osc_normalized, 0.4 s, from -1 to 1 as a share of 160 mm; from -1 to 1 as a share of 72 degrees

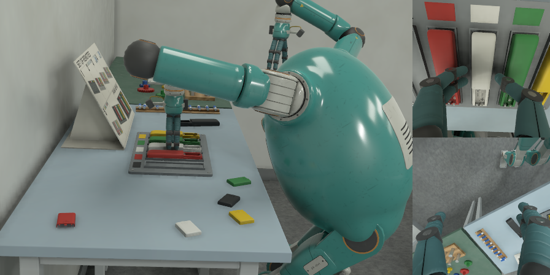R 283 -421 230, 0 0 -100, 0 100 0, 126, tips 0 -75 146, 12 74 147, -12 74 147. L 429 107 38, -1 0 -100, 47 -88 0, 48, tips 0 33 145, 12 -32 147, -12 -32 147. Base. Camera -308 1510 537, 39 -87 -29, -90 -42 6

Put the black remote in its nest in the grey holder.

[0.000, 0.000, 0.000, 0.000, 0.000, 0.000, -1.00, 0.000, 0.000, 0.000, 0.000, 0.000, 0.000, 0.000, 0.000, 0.000, -0.015, 0.002, 0.324, 0.002, -0.011, 0.000, 0.23, 0.000, 0.000, 0.000, 0.000, 0.000, 0.000, 0.000, 0.000, 0.000, 0.000, 0.000, 0.000]
